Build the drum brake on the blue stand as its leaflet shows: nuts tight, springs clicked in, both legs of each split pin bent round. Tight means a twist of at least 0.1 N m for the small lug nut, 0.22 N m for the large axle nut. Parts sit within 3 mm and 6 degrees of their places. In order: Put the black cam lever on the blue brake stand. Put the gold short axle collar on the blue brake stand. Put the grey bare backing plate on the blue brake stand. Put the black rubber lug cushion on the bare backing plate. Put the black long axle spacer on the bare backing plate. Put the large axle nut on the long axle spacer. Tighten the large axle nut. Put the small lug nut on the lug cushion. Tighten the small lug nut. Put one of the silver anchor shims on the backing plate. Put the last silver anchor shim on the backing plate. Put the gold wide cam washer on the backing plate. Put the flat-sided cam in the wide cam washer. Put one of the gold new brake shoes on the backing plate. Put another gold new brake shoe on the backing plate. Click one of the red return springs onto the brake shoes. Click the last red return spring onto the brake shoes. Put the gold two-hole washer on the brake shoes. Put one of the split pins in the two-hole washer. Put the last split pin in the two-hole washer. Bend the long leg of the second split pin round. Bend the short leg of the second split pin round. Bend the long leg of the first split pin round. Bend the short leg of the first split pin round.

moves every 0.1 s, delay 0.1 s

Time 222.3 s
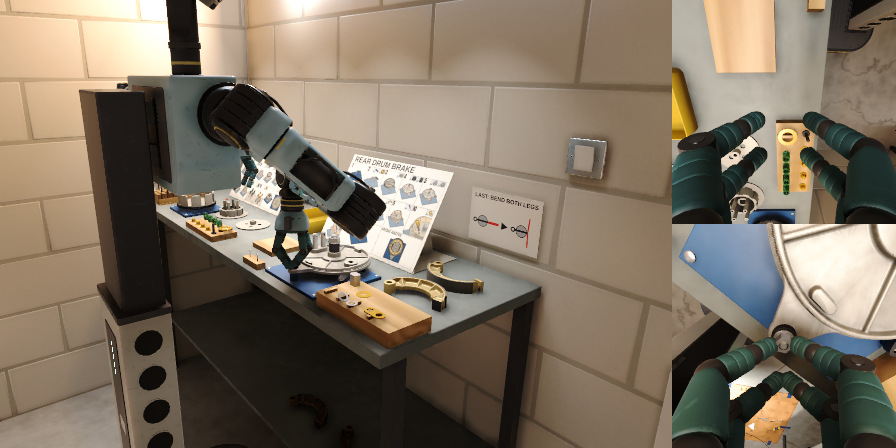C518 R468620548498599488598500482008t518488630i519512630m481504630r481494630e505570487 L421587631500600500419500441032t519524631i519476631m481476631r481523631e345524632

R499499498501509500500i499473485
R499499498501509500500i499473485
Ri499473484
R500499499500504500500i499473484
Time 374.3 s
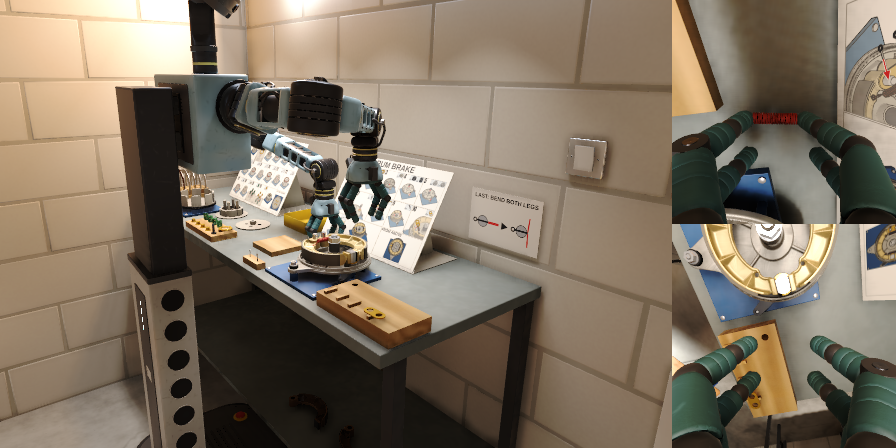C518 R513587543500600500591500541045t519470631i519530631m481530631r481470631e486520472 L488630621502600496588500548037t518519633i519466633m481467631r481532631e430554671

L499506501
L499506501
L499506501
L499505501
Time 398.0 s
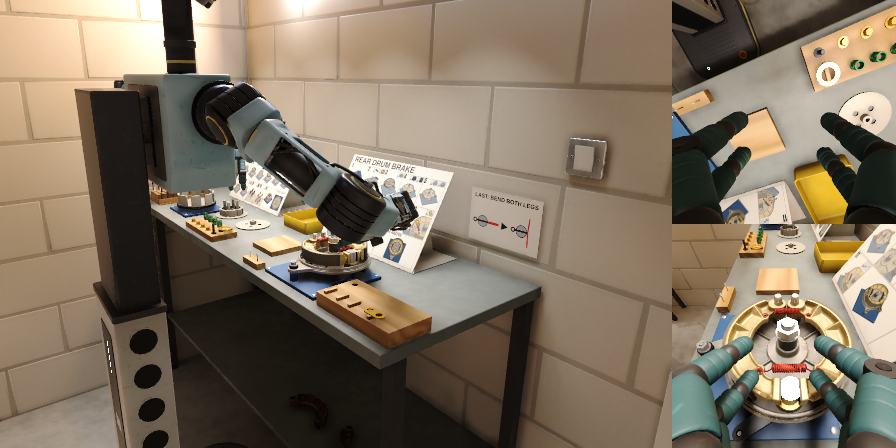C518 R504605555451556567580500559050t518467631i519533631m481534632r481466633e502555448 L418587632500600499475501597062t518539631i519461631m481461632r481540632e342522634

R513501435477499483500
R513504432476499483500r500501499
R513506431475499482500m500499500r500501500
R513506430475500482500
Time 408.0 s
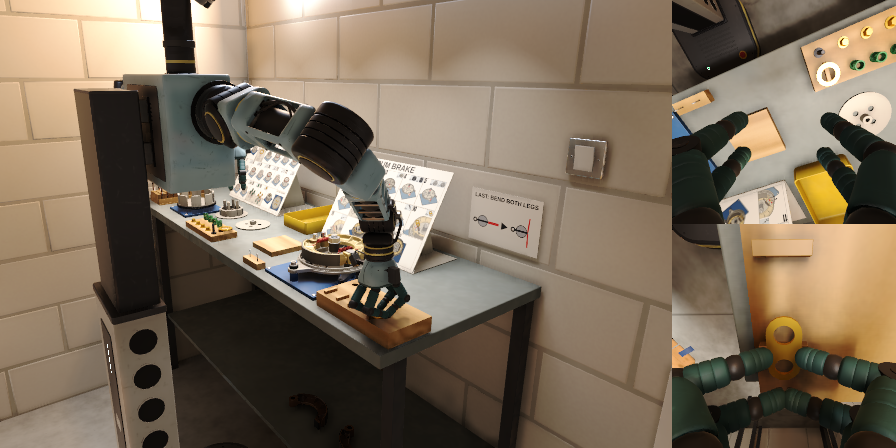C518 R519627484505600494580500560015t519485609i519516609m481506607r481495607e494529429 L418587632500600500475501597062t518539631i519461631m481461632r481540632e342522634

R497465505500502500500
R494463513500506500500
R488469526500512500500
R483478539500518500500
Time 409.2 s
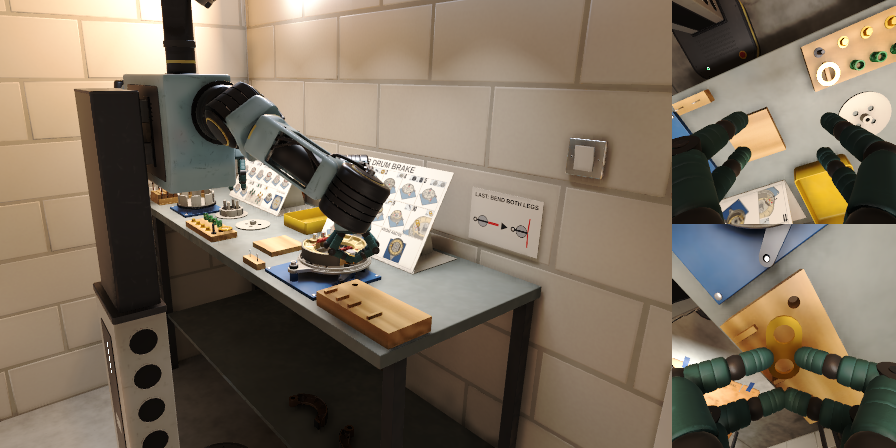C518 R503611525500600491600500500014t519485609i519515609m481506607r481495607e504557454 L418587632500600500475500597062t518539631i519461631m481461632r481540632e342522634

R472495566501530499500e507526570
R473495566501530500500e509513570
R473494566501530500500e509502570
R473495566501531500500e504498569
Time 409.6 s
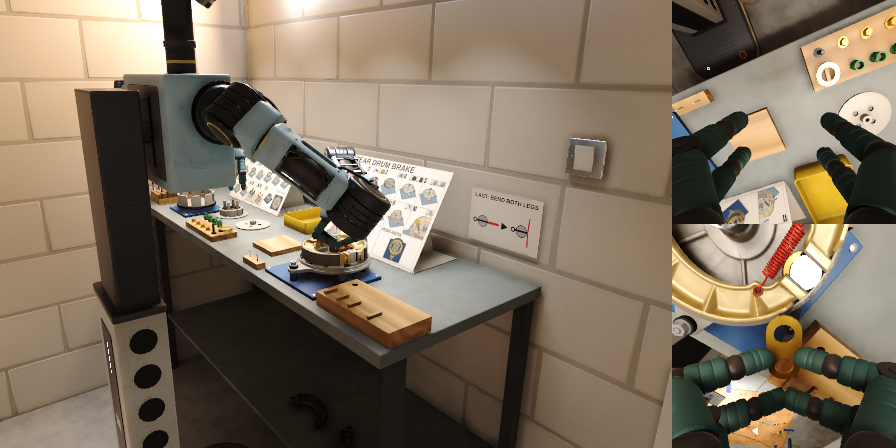C518 R495609547497600491594500467014t519485609i519515609m481506607r481495607e506564476 L418587632500600500475500597062t518539631i519461631m481461632r481540632e342522634

R473495565501530499500e496500567
R474496563501530499500
R475497560501528499500
R476500557502527500500i500487490
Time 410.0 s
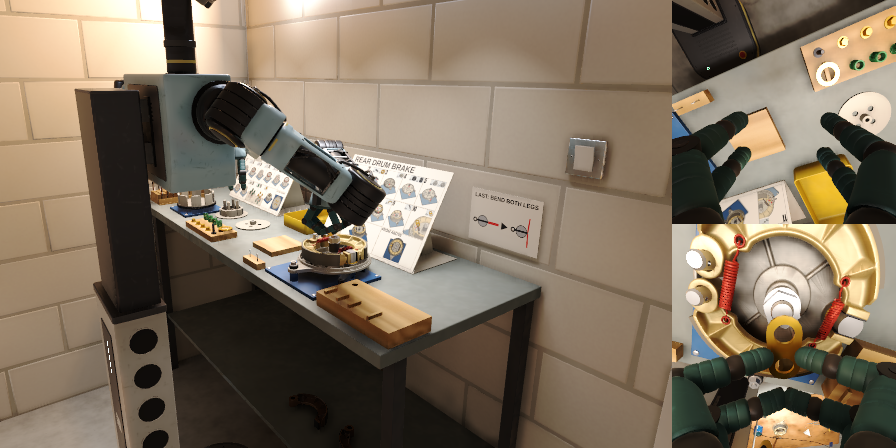C518 R485608570495600492576499435014t519485609i519516610m481506607r481495607e504565497 L418587632500600500475500597062t518539631i519461631m481461632r481540632e342522634

R479504550502524500500
R483508542502520500500
R489508527501513500500
R494505514
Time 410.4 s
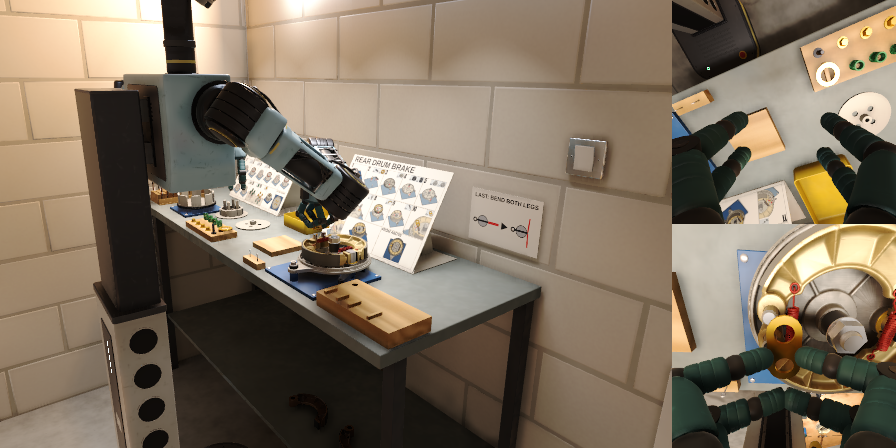C518 R480610582494600494562499422015t519485609i519516610m481506607r481495607e497566511 L418587633500600500475501597062t518539631i519461631m481461632r481540632e342522634

R498502504501503500500
hold
hold
R500500498501500500500
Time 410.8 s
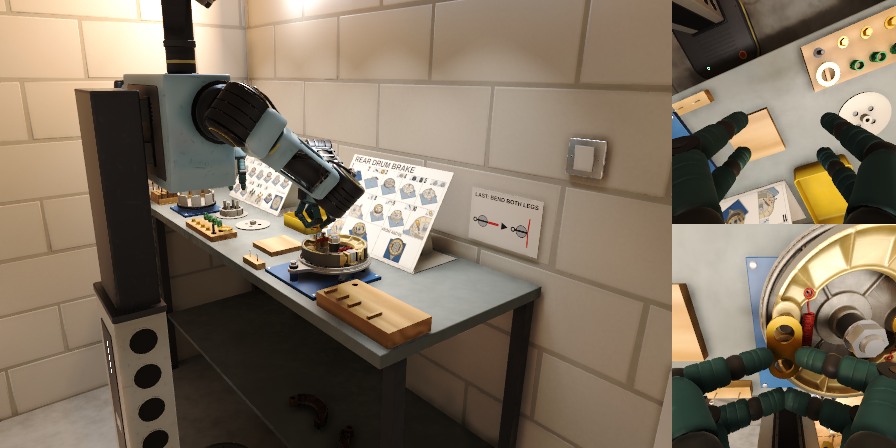C518 R480610584493600494560499420015t519485609i519516610m481506607r481495607e496566512 L418587632500600500475501597062t518539631i519461631m481461632r481540632e342522634

hold
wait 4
R501499498
hold
Rt500507496i500486489
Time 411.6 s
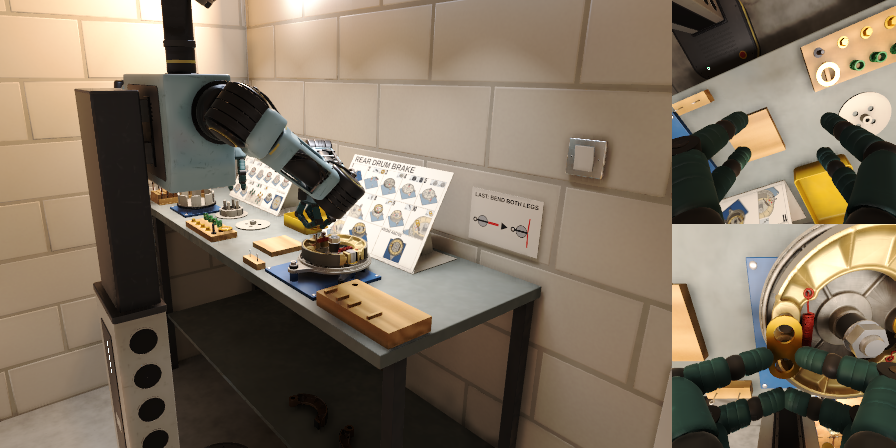C518 R480611584493600495560500420015t519485609i519516610m481506607r481495607e496566511 L418587632500600500475501597062t518539631i519461631m481461632r481540632e342522634

hold
hold
R500505498500499499500
R500510497501498499500
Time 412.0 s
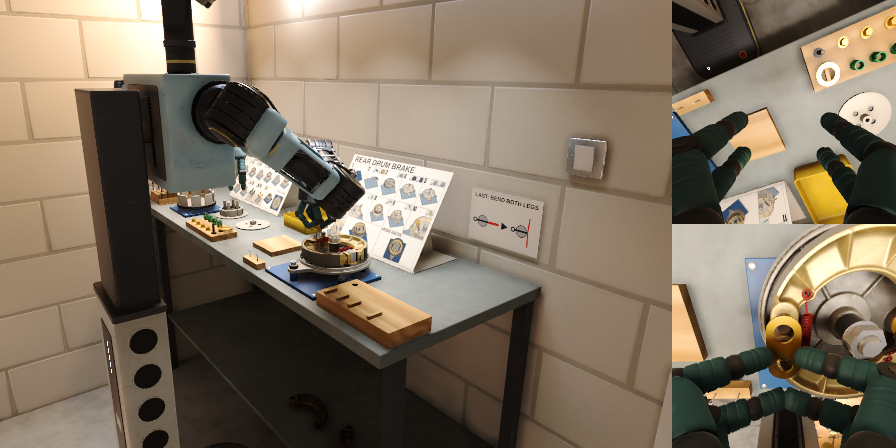C518 R480611584494600495560500420015t519484609i519515609m481506607r481495607e496566511 L418587632500600500475501597062t518539631i519461631m481461632r481540632e342522634

R499513497
R499512498
R499511498
R500510499
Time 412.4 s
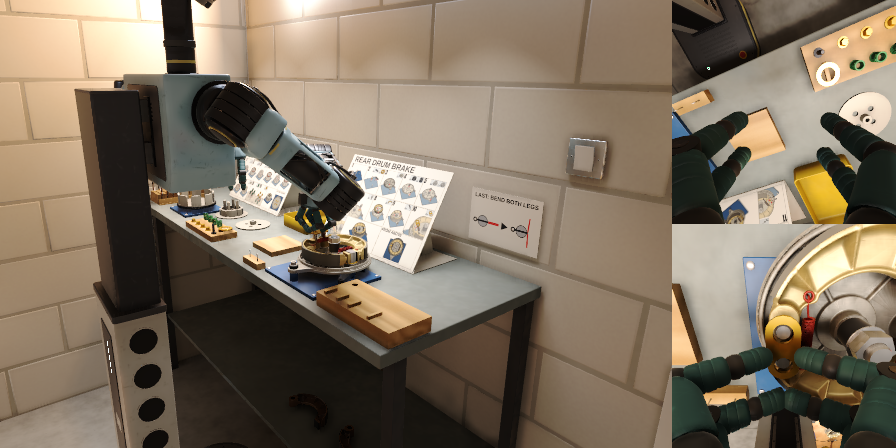C518 R480614583494600495562500421015t519484609i519515609m481506607r481495607e496567510 L418587632500600500475501597062t518539631i519461631m481461632r481540632e342522634

R500507499
R500504499
hold
hold
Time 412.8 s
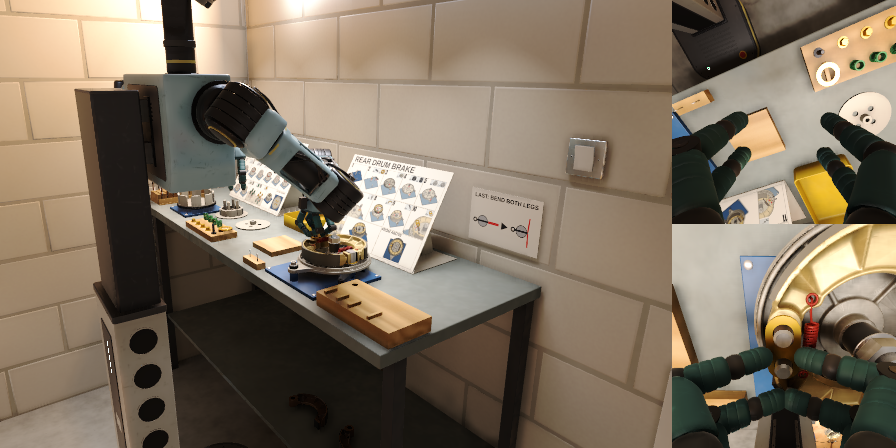C518 R480617583494600495562500421015t519484609i519515609m481506607r481495607e495568510 L418587632500600500475501597062t518539631i519461631m481461632r481540632e342522634

hold
Rt500506496i500490493m500493495r500507495 Lt500494500i500506500m500505499r500495499
Rt500502499i500496498m500498499r500502499 Lt500488500i500512500m500511499r500489499
Rt500499500i500501500m500501500r500499500 Lt500488500i500512500m500512500r500488500
Rt500496500i500503500m500503500r500497500 Lt500488500i500512500m500512500r500488500
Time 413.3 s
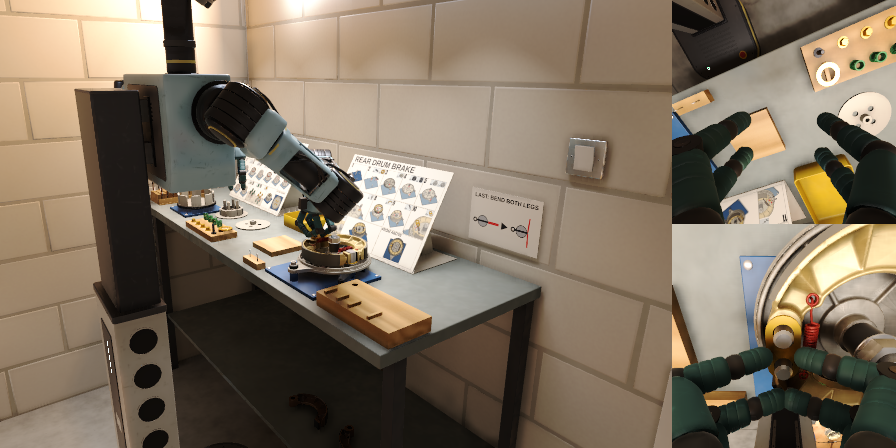C518 R480617583494600495562500421015t519484610i519515609m481506608r481495608e495568510 L418587632500600500475501597047t518531631i519468631m481467631r481533631e342522634

Rt500495500i500505500m500504499r500496499 Lt500488500i500512500m500512500r500488500
Rt500498500i500503500m500509500r500490500 Lt500494500i500505500m500510500r500489500
Rt500501500i500501500m500509501r500490501 Lt500495500i500505500m500505500r500495500
Ri500499500 Li500502500
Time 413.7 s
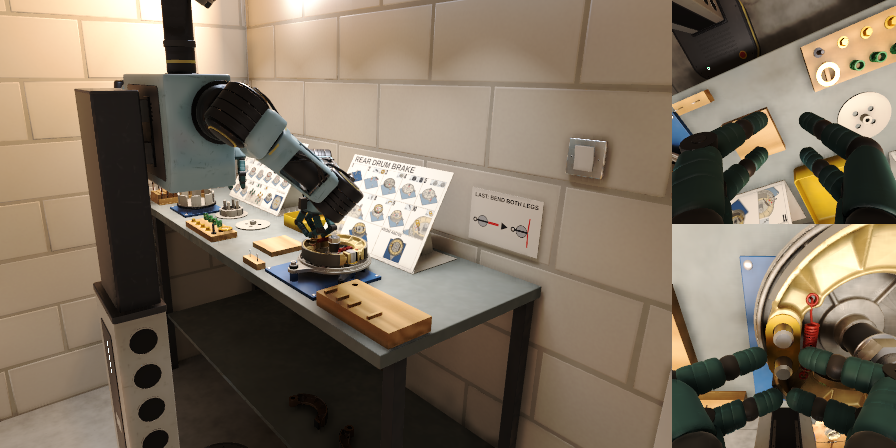C518 R480617583494600495562500421022t519481609i519519609m481514608r481486608e495568510 L418587632500600500475501597024t518519631i519479631m481480631r481519631e342522634

Lt500494498i500508498m500506498r500494498
Lt500499500i500502500m500502500r500498500
hold
hold
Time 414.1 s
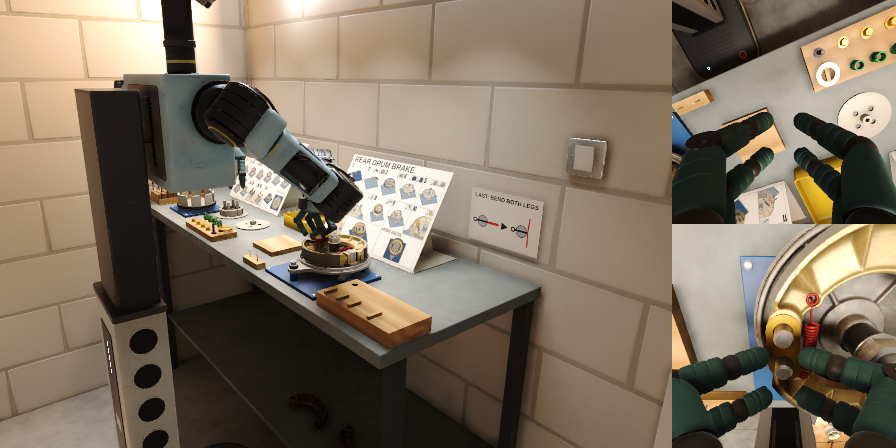C518 R480617583494600495562500421020t519482609i519518609m481517608r481482609e495568510 L418587632500600500475501597018t518517631i519483631m481482631r481518631e342522634

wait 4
R500498498 L500500496500500501500
R500494498 L504506486497497507500
R500487496e506494500 L510514473493494515500
R505479485 L516522459489490523500
R511474471500499499500 L520528449486488529500
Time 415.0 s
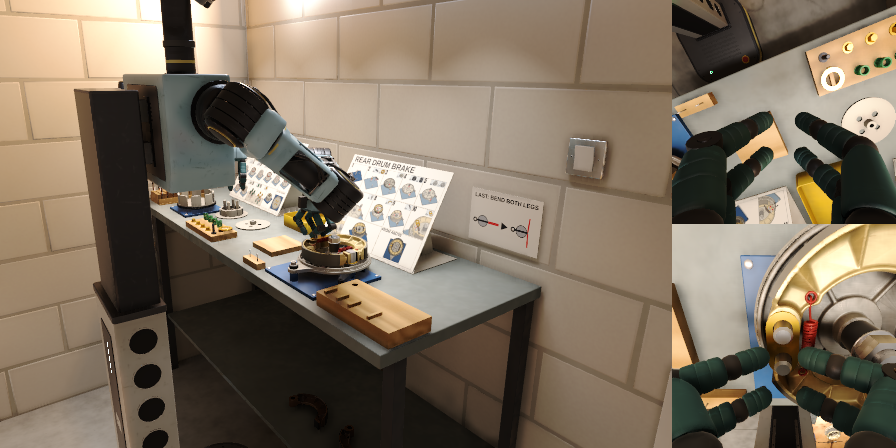C518 R480614583495600496562500421020t519482609i519518609m481517608r481482609e497567509 L420590628492600495471502596018t518517631i519483631m481482631r481518631e352525640

R517473455 L522531443485487532500
R520474443500498499500 L522532440484487533500
R522476435500497499500 L520533441485487533500
R523477431500497499500 L519533442485487532500
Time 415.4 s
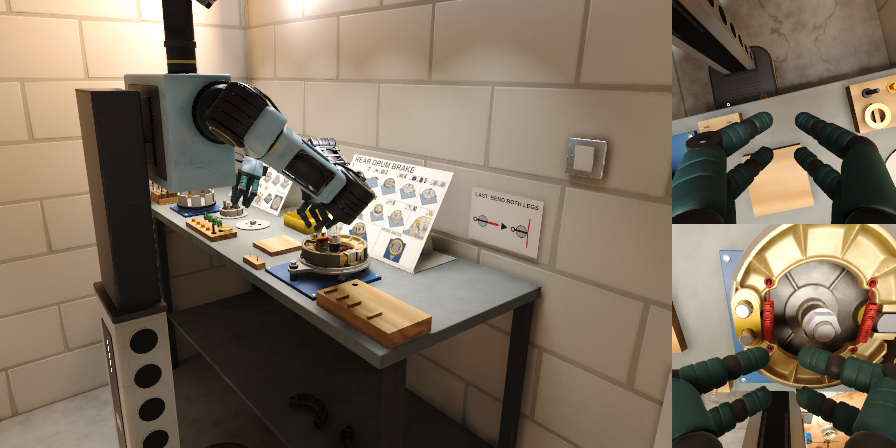C518 R486605567496600497563500422020t519482609i519518609m481517608r481482609e503566495 L427601608457586473455505589018t518517631i519483631m481482631r481518631e379537646

R523478430500497499500e516487433 L517534446486488530500
R524478429e513481430 L516534451487489526500
R525478428500497499500 L512535461489491520500
R525478428 L509533472493493514500
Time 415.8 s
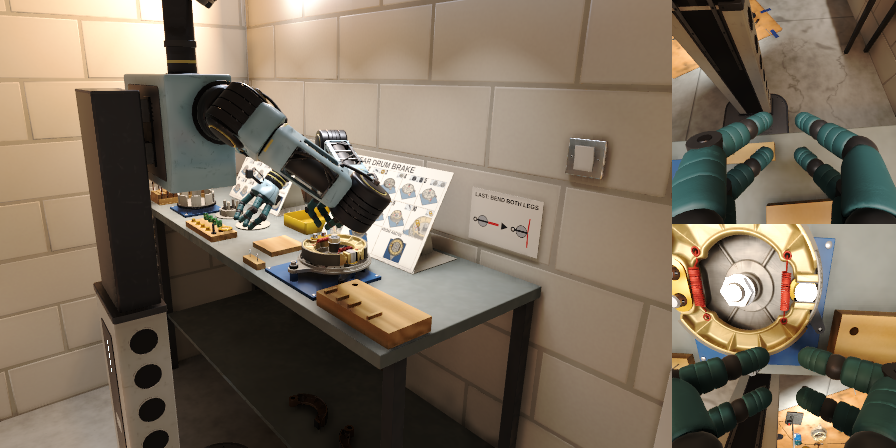C518 R494598545497600499565501424020t519482609i519518609m481517608r481482609e508561473 L432611592437563455443501582018t518517631i519483631m481482631r481518631e398550641

R524478428500497499500 L504524483496496508500
R524479428499497499500
R523479429499497499500
R523480430499497499500
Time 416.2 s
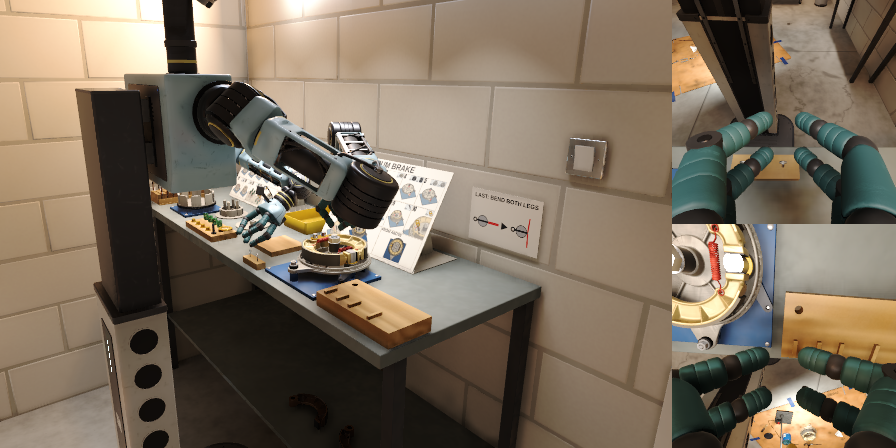C518 R502592523499600500567501426020t519482609i519518609m481517608r481482609e505548448 L433617588434557451440500580018t518517631i519483631m481482631r481518631e403555637

R523481433500497499500
R522484435
R520489442500498499500
R517495451500498499500 L499500501
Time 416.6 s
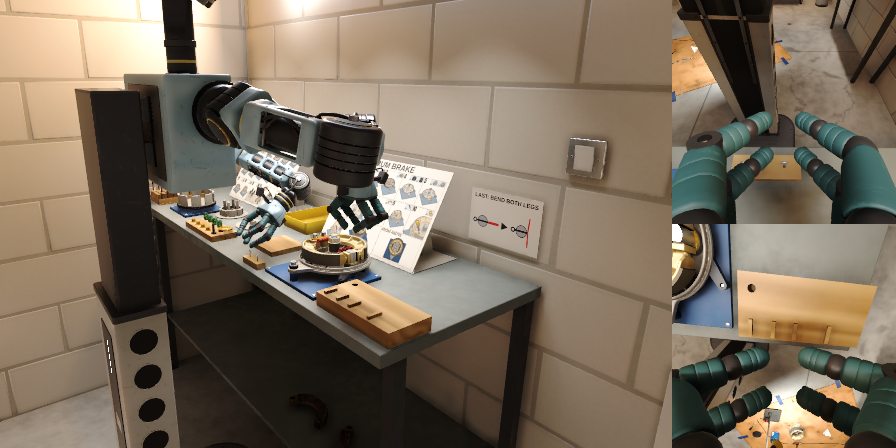C518 R510587502500600500569500428020t519482609i519518609m481518608r481482609e494522428 L433617588434557451440500580018t518517631i519483631m481482631r481518631e403555638

R511498467
hold
hold
hold
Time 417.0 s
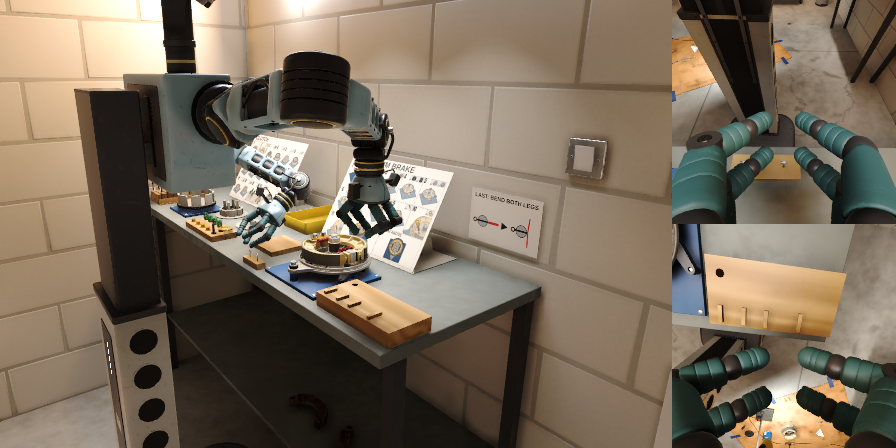C518 R513587494500600500570500429020t519482609i519518609m481518608r481482609e487510425 L433617588434557451440500580018t518517631i519483631m481482631r481518631e403555638

hold
hold
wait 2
R497500501 L498500501
hold
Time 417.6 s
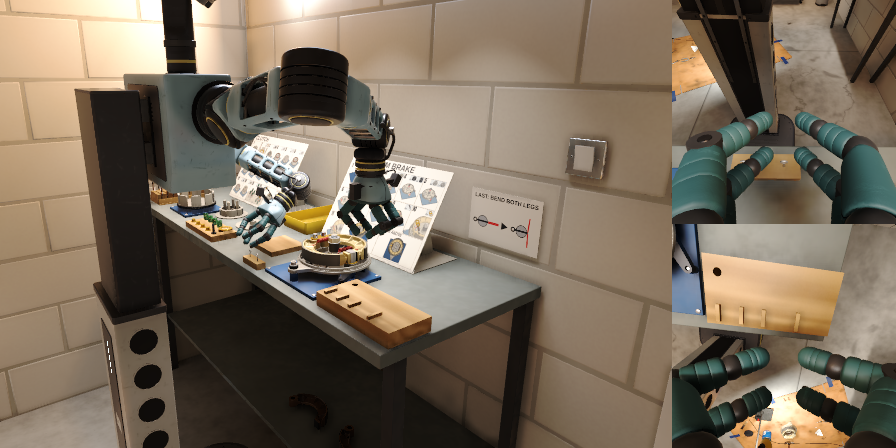C518 R513587494500600500570500429020t519482609i519518609m481518608r481482609e487510425 L433617588434557451440500580018t518517631i519483631m481482631r481518631e403555638

hold
hold
hold
L499504499
L499509499
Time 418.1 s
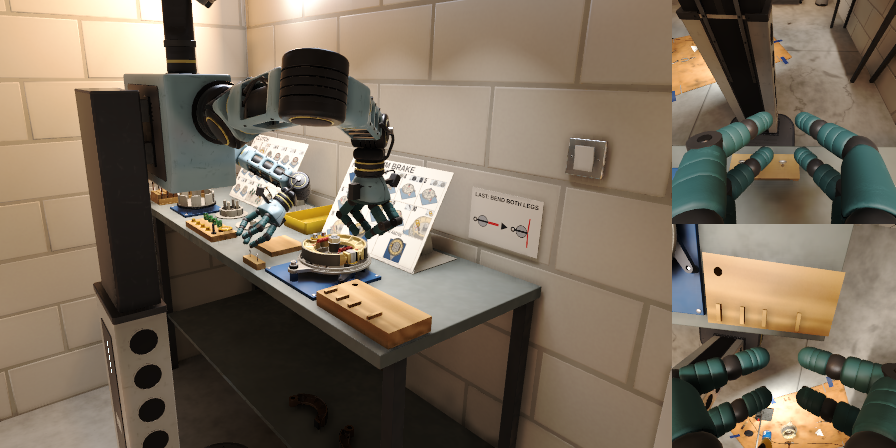C518 R512587494500600500570500429020t519482609i519518609m481518608r481482609e487510425 L433617588434557451440500580018t518517631i519483631m481482631r481518631e402555638

L499512499
L499513500
L499511500
L499509500
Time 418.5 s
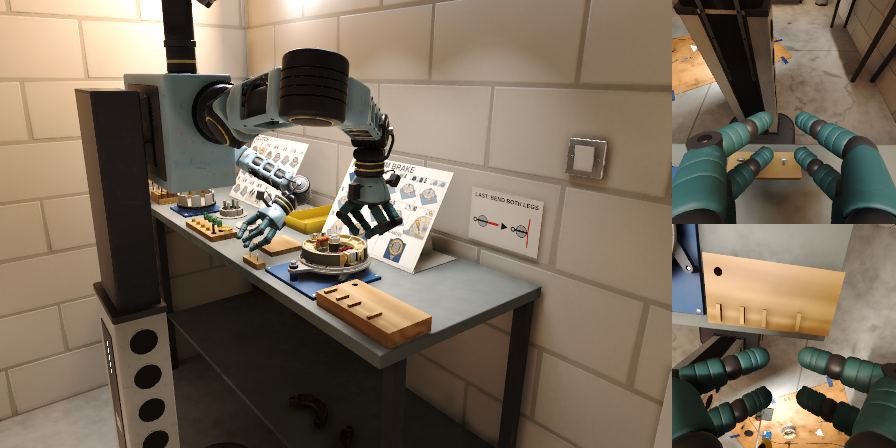C518 R512587494500600500570500429020t519482609i519518609m481518608r481482609e488510425 L433621588434557451440500580018t518517631i519483631m481482631r481518631e403556636

L499506500
hold
hold
hold
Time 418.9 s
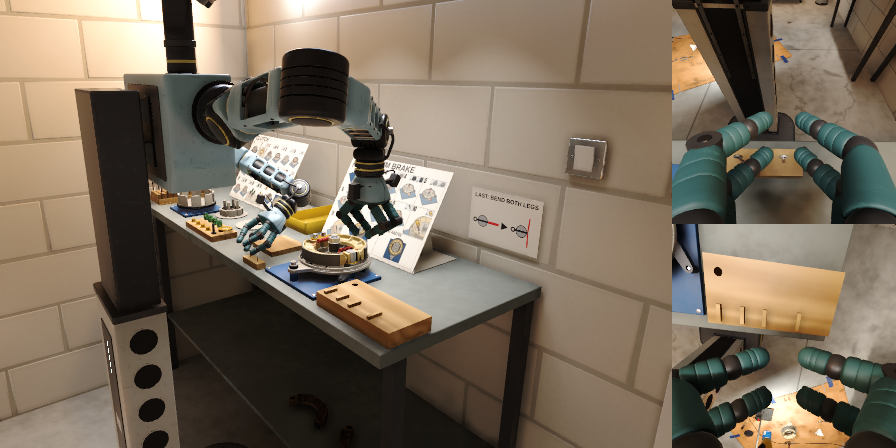C518 R512587494500600500570500429020t519482609i519518609m481518608r481482609e487510425 L433623588434557451440500580018t518517631i519483631m481482631r481518631e404557636

hold
Lt500494500i500504500m500505500r500495500
hold
Lt500494500i500505500m500505500r500495500
Lt500494500i500505500m500505500r500495500
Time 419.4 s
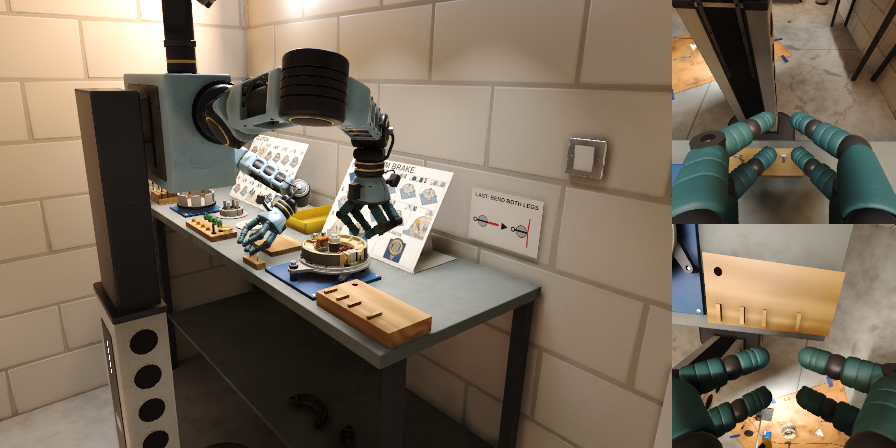C518 R512587494500600500570500429020t519482609i519518609m481518608r481482609e488510425 L433623588434557451440500580009t518511631i519486631m481487631r481513631e404557636

Lt500494500i500505500m500505500r500495500
Lt500494500i500505500m500505500r500495500
Li500505500m500500499r500500499
Li500505500m500500499r500500499
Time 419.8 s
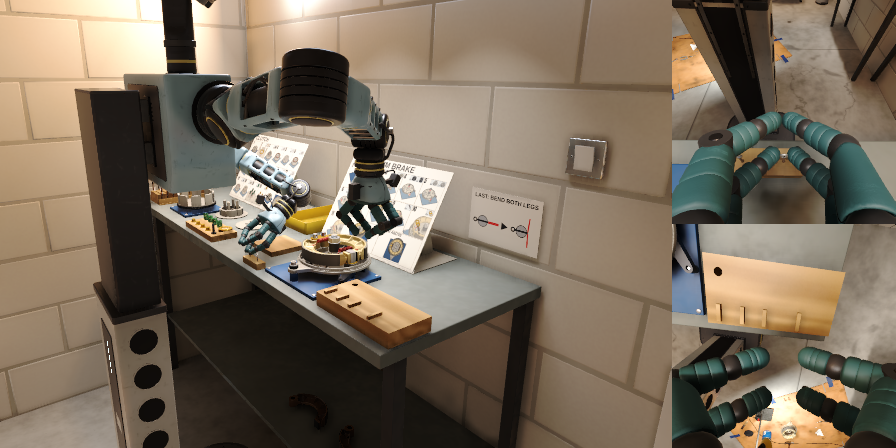C518 R512587494500600500570500429020t519482609i519518609m481518608r481482609e488510425 L433623588434557451440500580000t518505632i519491631m481489632r481511632e404557636

Lt500498499i500501500m500503499r500497499
Lt500495497i500505497m500509497r500491497
Lt500492496i500510495m500513495r500487495
Lt500492496i500511494m500514494r500486494
Li500511495
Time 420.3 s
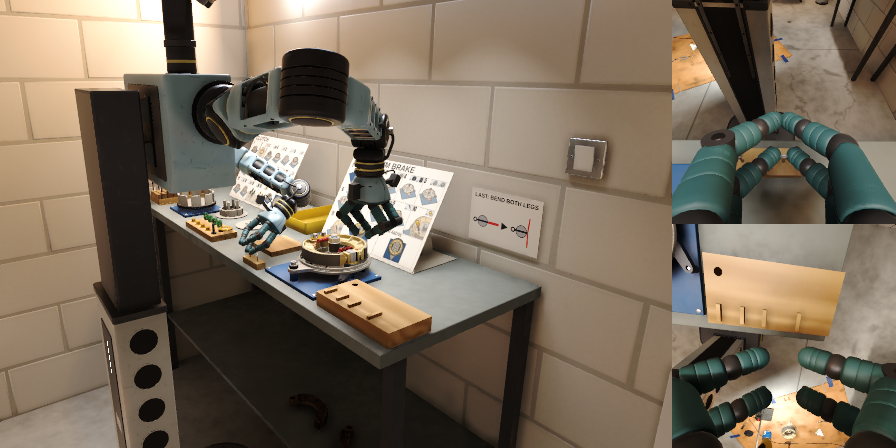C518 R512587494500600500570500429020t519482609i519518609m481518608r481482609e488510425 L433623588434557451440500580000t518504631i519492631m481490631r481510631e404557636

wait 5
L499498499
L499496499
L499493500
L498491500
L498488500
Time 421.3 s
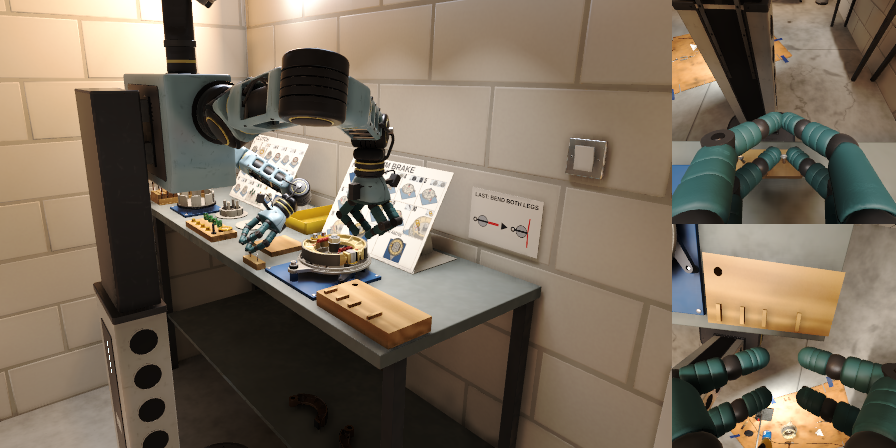C518 R512587494500600500570500429020t519482609i519518609m481518608r481482609e488510425 L433621588434557451440500580000t518504631i519492631m481490631r481510631e403556636

L498487500
L499490500
hold
hold
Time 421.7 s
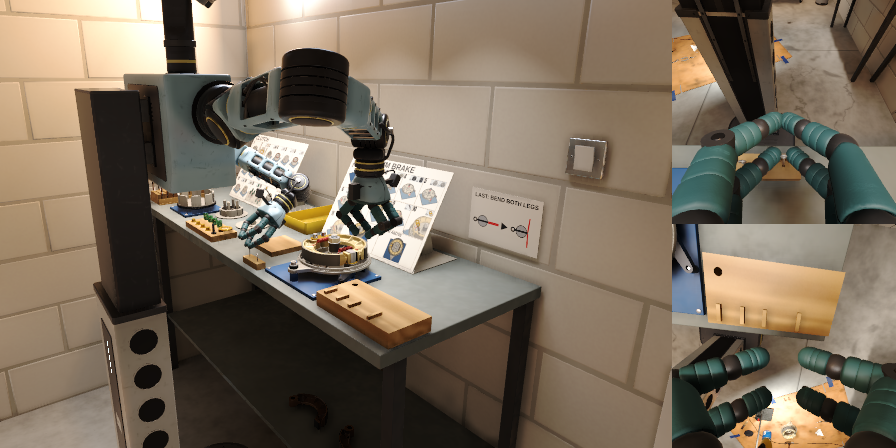C518 R512587494500600500570500429020t519482609i519518609m481518608r481482609e488510425 L433618588434557451440500580000t518504631i519492631m481490631r481510631e403555637

hold
hold
L501486501499502497500t500490495i500515492m500518492r500482492
L504473502499505492500t500489494i500517491m500519491r500481491
L510467506498512483500
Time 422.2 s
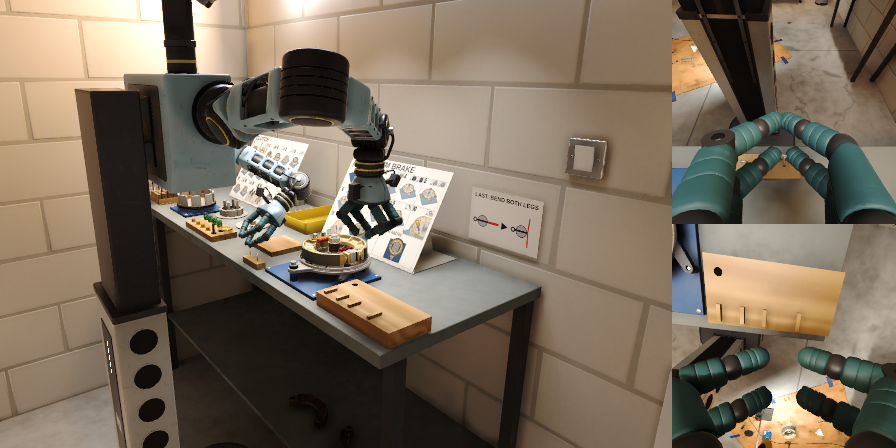C518 R512587494500600500570500429020t519482609i519518609m481518608r481482609e488510425 L434613588436560453443503582000t518503630i519492630m481490631r481510631e402553638

L515469509496518474500
L519478511495523467500e495479510
L521485512495526464500
L522492513495527463500
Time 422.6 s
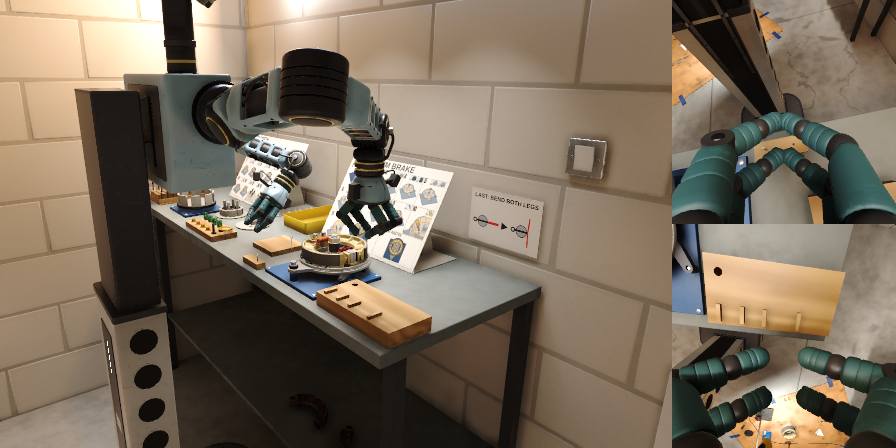C518 R512587494500600500570500429020t519482609i519518609m481518608r481482609e488510425 L439607591447576462464521591000t518503630i519492630m481494630r481505630e400547642

L522496513495527463500
L522499513495527462500
L522501513495527462500
L522503514495527462500
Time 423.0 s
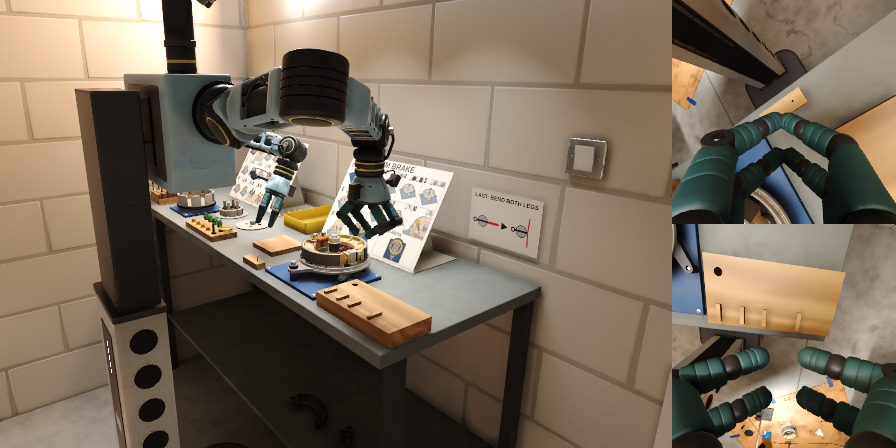C518 R512587494500600500570500429020t519482609i519518609m481518608r481482609e488510425 L447607596472591469504533594000t518503630i519492630m481494630r481505630e394544644

L521503514495527462500
L521504515495527462500
L522504515495527461500
L522506514495527461500
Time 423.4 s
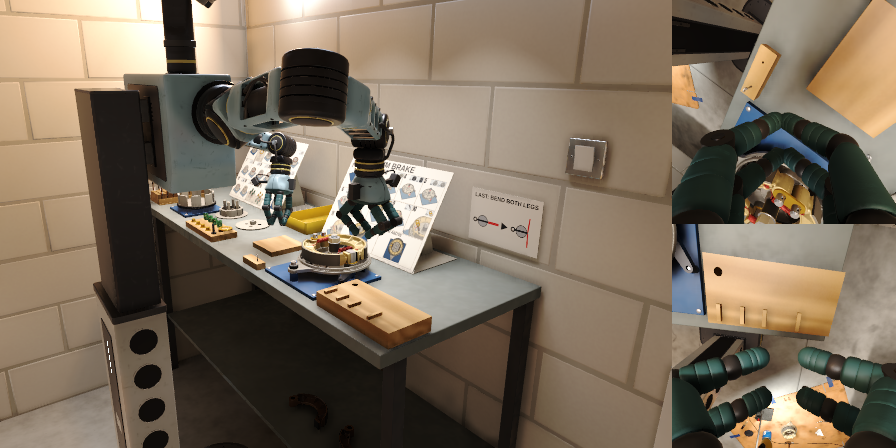C518 R512587494500600500570500429020t519482609i519518609m481518608r481482609e487510425 L456608600505594467549527583000t518503630i519492630m481494630r481505630e384542645

L523508512495526462500
L526514506496524464500
L528519500496521468500
L526522492497515476500
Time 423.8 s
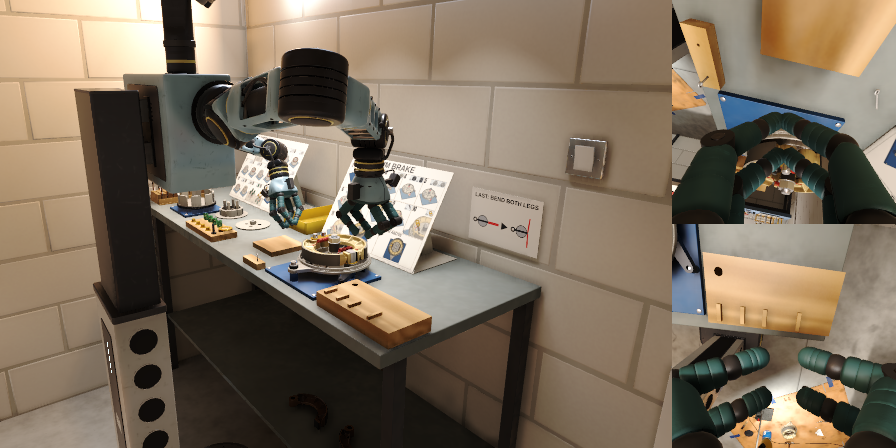C518 R512587494500600500570500429020t519482609i519518609m481518608r481482609e488510425 L464612602527587458574509567000t518503630i519492630m481494630r481505630e378544644

L522522487498509485500
L513516488
L506509492
hold
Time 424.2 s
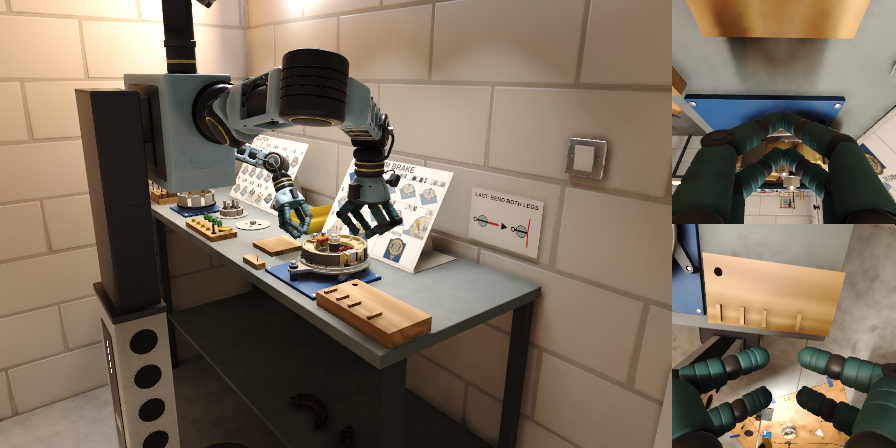C518 R512587494500600500570500429020t519482609i519518609m481518608r481482609e488510425 L470617599534582454580500560000t518503630i519492630m481494630r481505630e381548643

hold
L499501500
hold
hold
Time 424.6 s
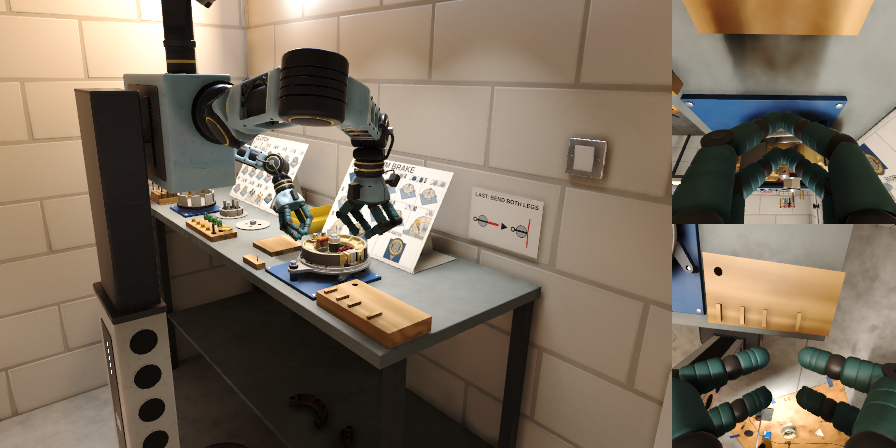C518 R512587494500600500570500429020t519482609i519518609m481518608r481482609e488510425 L470618599535582454580500560000t518503630i519492630m481494630r481505630e381548643

hold
hold
hold
hold
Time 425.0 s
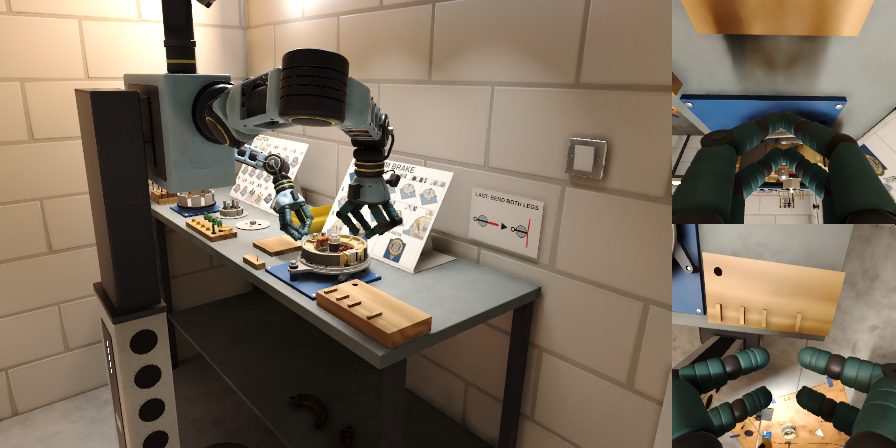C518 R512587494500600500570500429020t519482609i519518609m481518608r481482609e488510425 L470618599535582454580500560000t518503630i519492630m481494630r481505630e381549643

hold
hold
hold
hold
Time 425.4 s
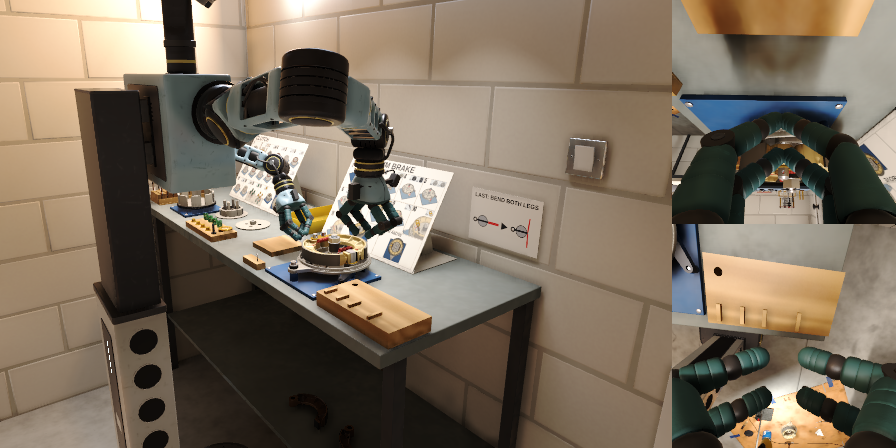C518 R512587494500600500570500429020t519482609i519518609m481518608r481482609e488510425 L470618599535582454580500560000t518503630i519492630m481494630r481505630e381549643

hold
hold
hold
hold
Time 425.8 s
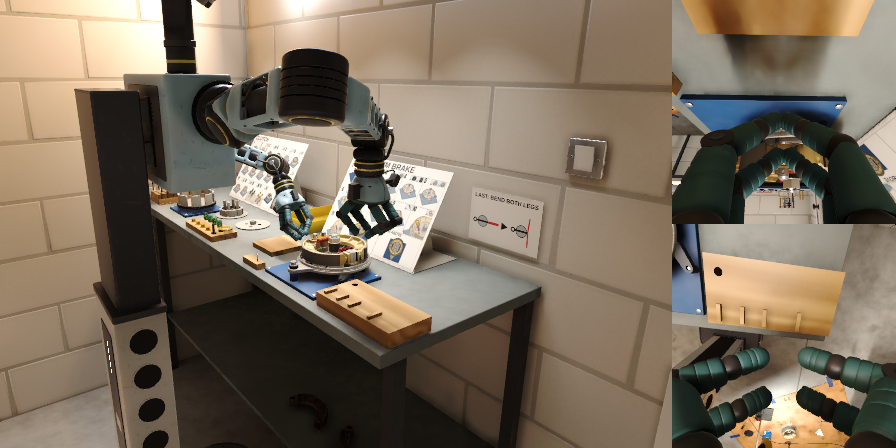C518 R512587494500600500570500429020t519482609i519518609m481518608r481482609e488510425 L470618599535582454580500560000t518503630i519492630m481494630r481505630e381549643

hold
hold
hold
hold
